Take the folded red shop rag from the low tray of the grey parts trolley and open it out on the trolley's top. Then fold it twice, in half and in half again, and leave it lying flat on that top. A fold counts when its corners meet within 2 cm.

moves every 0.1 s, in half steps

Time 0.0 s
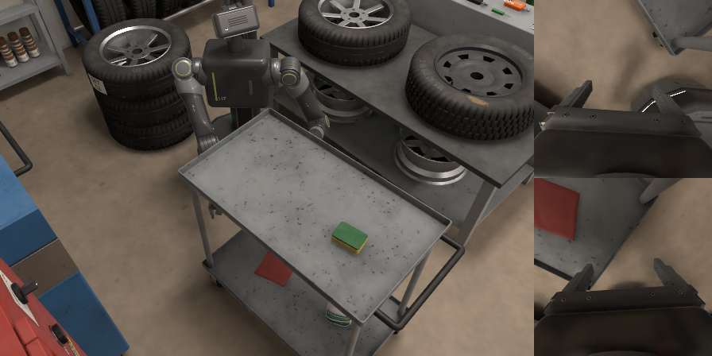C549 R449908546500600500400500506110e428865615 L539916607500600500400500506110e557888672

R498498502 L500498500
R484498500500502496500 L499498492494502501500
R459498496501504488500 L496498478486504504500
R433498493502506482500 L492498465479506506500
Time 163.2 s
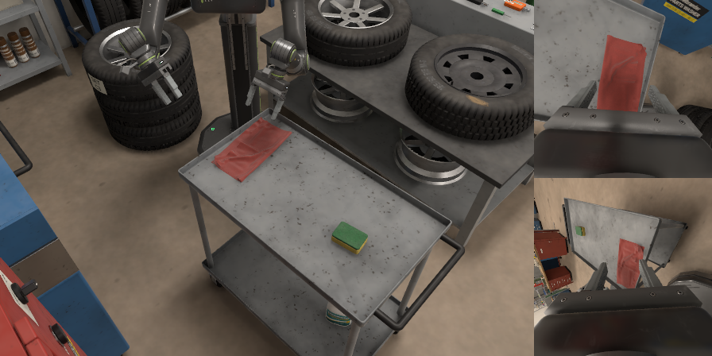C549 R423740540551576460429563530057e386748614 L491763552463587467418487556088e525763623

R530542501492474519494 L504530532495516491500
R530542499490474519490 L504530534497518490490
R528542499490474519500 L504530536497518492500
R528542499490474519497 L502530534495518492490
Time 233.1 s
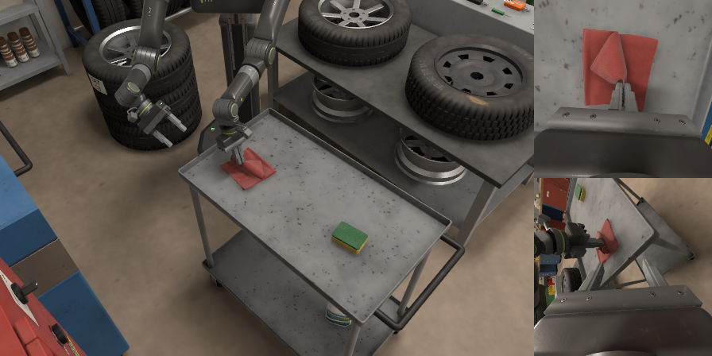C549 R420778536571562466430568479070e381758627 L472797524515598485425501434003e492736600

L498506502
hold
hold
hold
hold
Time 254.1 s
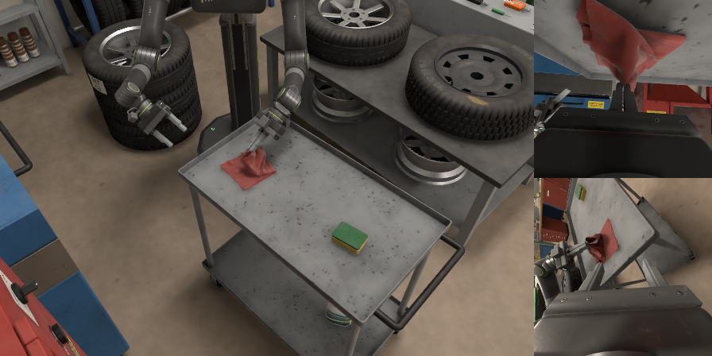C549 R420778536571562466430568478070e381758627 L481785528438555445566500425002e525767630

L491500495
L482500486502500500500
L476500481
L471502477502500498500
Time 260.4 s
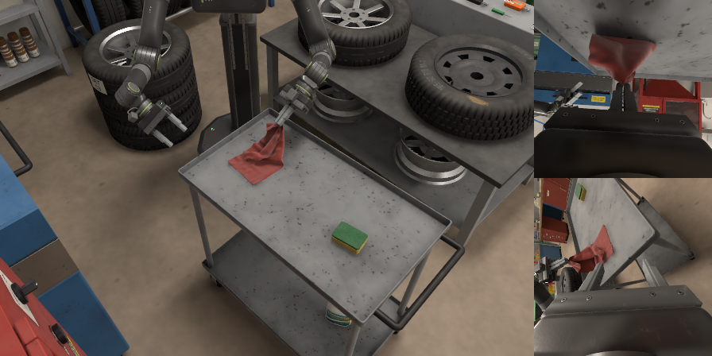C549 R420777536571562466430568478070e381758627 L505774548438556444567500426002e552767646

L543562540516500482500
L538566536518500480500
L531570529520500478500
L523570522519500476500
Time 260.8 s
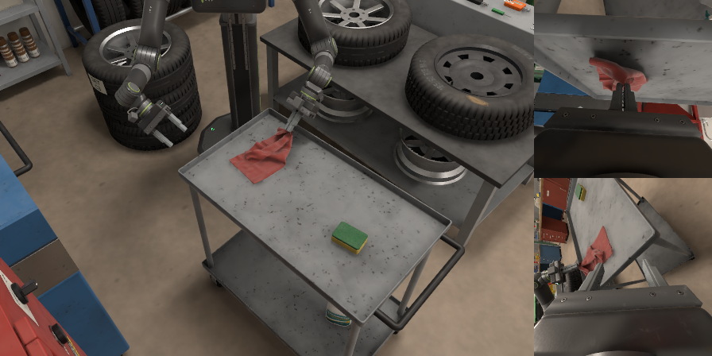C549 R420777536571562466430568478070e381758627 L514789555448571453567500425002e554767651

L516556516518500480500
L511538513512500485500
L505518508507500491500
L500504504
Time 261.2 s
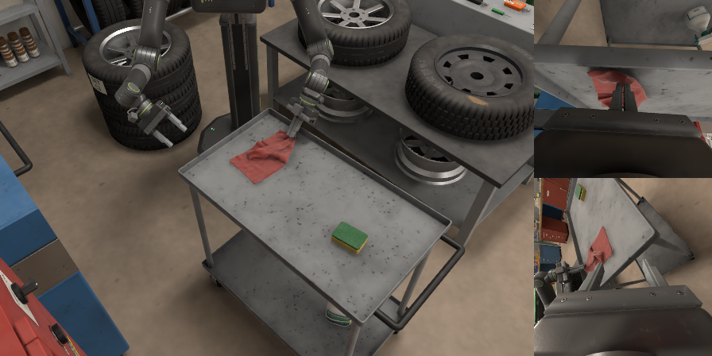C549 R420777536571562466430568478070e381758627 L517798558457581461567500425002e550769650

hold
hold
L500498502500500500520
hold
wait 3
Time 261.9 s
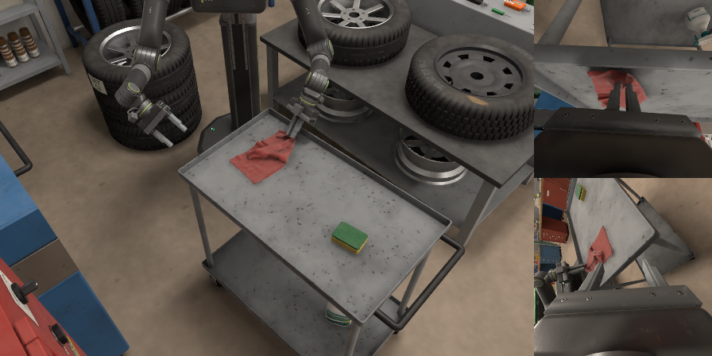C549 R420778536571562466430568478070e381758627 L517798558457581461567500425016e550769650

hold
hold
hold
L498490502
L498476502
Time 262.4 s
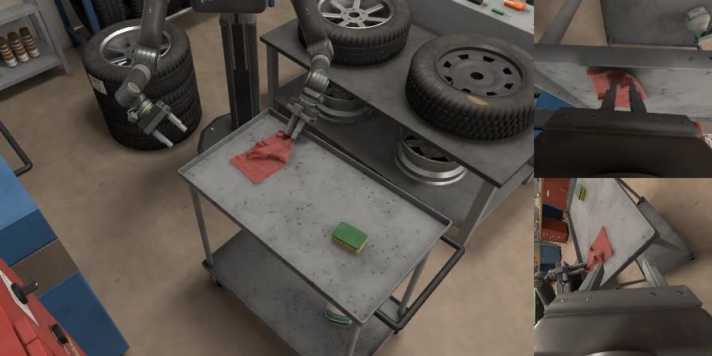C549 R420778536571562466430568478070e381758627 L517797558457581461567500425022e550769650

L498458498500500498512
L493444495503500494500
L487436487511500489540
L479434476516500482500
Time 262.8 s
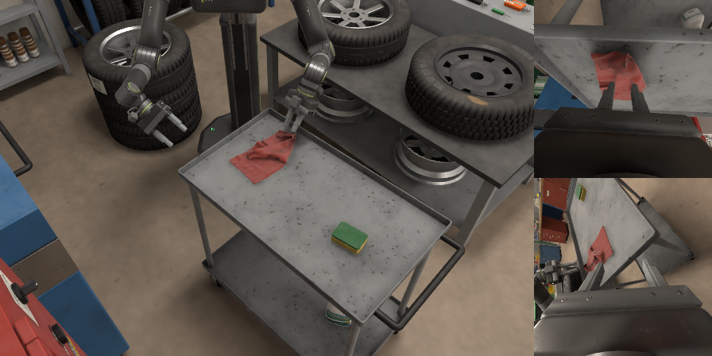C549 R420777536571562466430568478070e381758627 L515786556460585464567499425036e550766643

L477440474518500480540
L477450478516500482530
L485464488511500489500
L494482497506500495500
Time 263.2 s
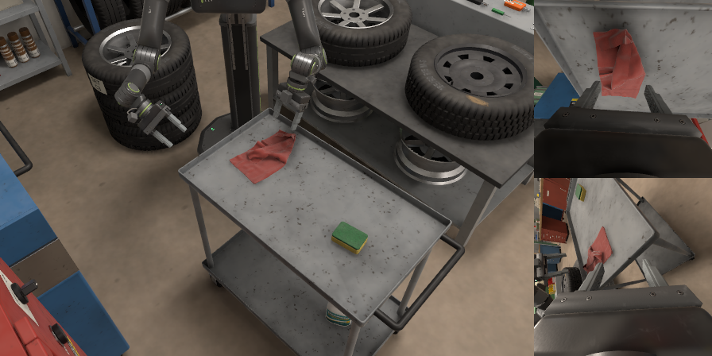C549 R420778536571562466430568478070e381758627 L511775551472592474567499425080e541762627

hold
hold
hold
L500500502
hold
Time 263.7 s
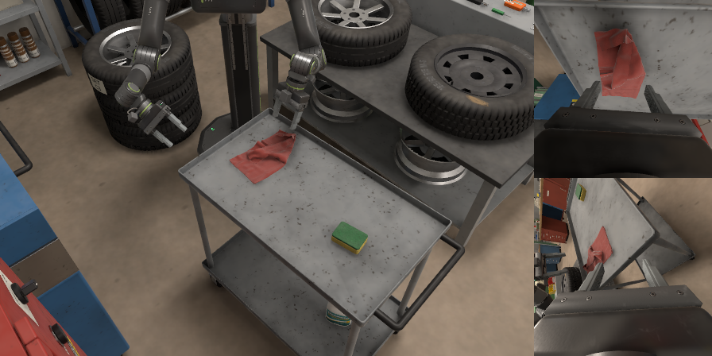C549 R420778536571562466430568478070e381758627 L511775551472593475566500425080e540762626

hold
L500500502
hold
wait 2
L498518502504500496497
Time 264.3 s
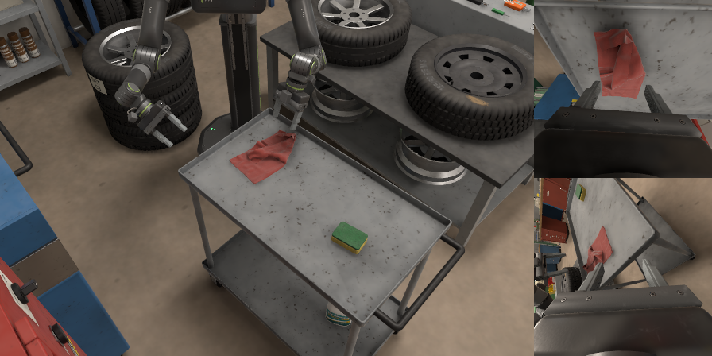C549 R420778536571562466430568478070e381758627 L511775551472593475566500425080e540762626

L496540502507500491500
L494554503511500487500
L494562503512500485500
L496564502513500487500
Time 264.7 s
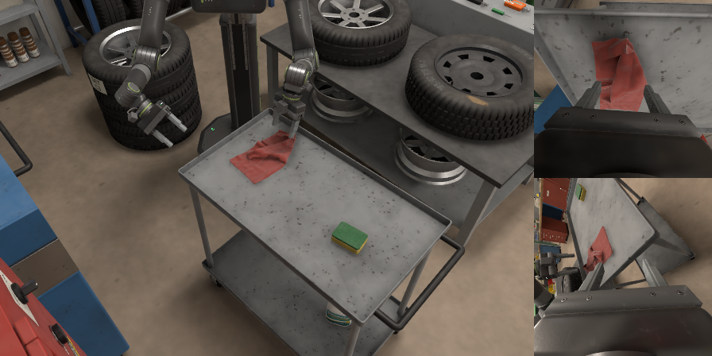C549 R420778536571562466430568478070e381758627 L510787551480596482566500425077e533764626

L498560502511500489492
L500550502507500491500
L500540502505500491500
L500532504505500493500
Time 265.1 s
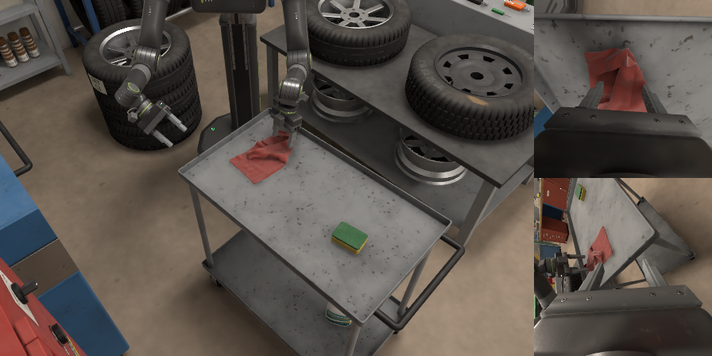C549 R420778536571562466430568478070e381758627 L510799551488599489566500425069e527765627

L498522502504500496491
L498512504
L495502509500500500492
L493498511
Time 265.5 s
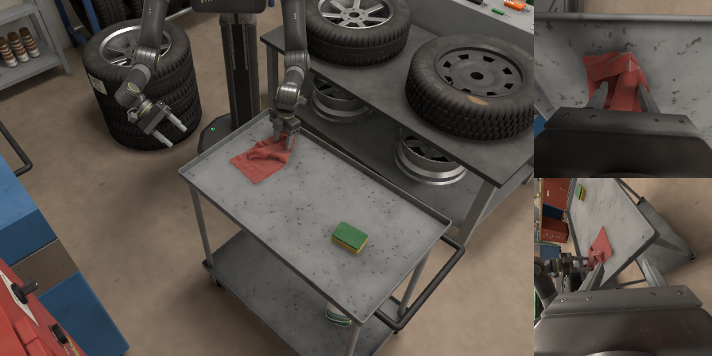C549 R420778536571562466430568478070e381758627 L509803552490599491566500425052e525765627

L493498509498500500491
L495498509
L495498509500500500491
L493498509
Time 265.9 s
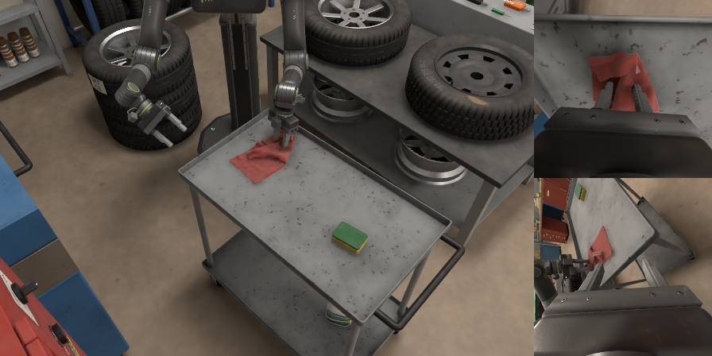C549 R420778536571562466430568478070e381758627 L508802553490599490566500425034e524766629

L493498509500500500492
L495498509
L495498509500500500491
L493500511
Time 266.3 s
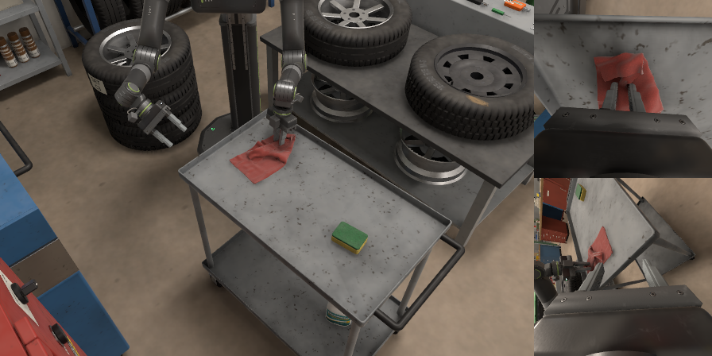C549 R420778536571562466430568478070e381758627 L506802555490599491566500425017e523767630

L493500511500500500491
L493498509500500500492
L495498509500500500495
L495498509
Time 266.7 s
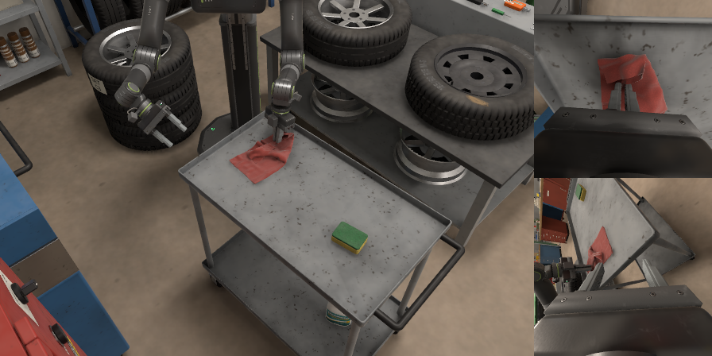C549 R420778536571562466430568478070e381758627 L505802556490599491566500425006e521768632

L495498509
hold
hold
hold
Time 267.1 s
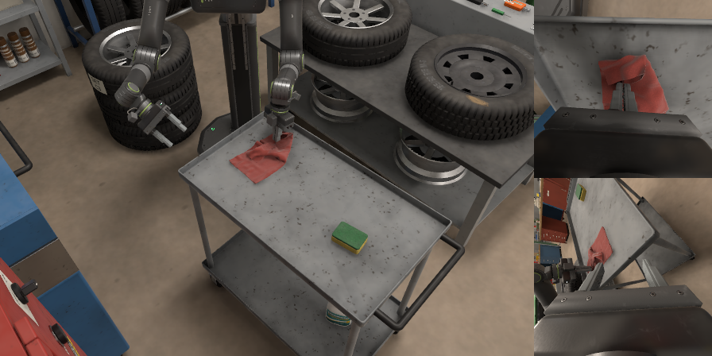C549 R420778536571562466430568478070e381758627 L504802557490599491566500425002e521768632

hold
hold
L500480498496500504500
L501460492495500507500
L502446486493500509500
